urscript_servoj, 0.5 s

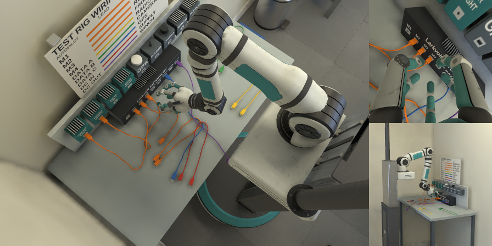R joints -8 65 131 -8 -71 104, 522 100 957, 79 24 -56, 13 -97 -23, 51, tips 0 -34 147, 31 -10 147, 19 27 147, -19 27 146, -32 -11 147. Torso joints 918. Base. Camera 192 420 2126, 16 -24 -96, -79 -61 2
servoj([-0.1446, 1.1338, 2.2815, -0.1313, -1.2451, 1.8072])
rq_move(173)
set_thumb([0.000, -0.034, 0.147])
set_index([0.031, -0.010, 0.147])
set_middle([0.019, 0.027, 0.147])
set_ring([-0.019, 0.027, 0.146])
set_little([-0.032, -0.011, 0.147])
set_torso([0.918])
set_base([0.000, 0.000, 0.0000])

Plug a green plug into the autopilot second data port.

servoj([0.3219, 1.0833, 2.2308, -0.9132, -1.1252, 1.8743])
rq_move(171)
set_index([0.032, -0.010, 0.147])
set_middle([0.020, 0.027, 0.147])
set_ring([-0.020, 0.028, 0.146])
set_base([0.000, 0.000, -0.0003])
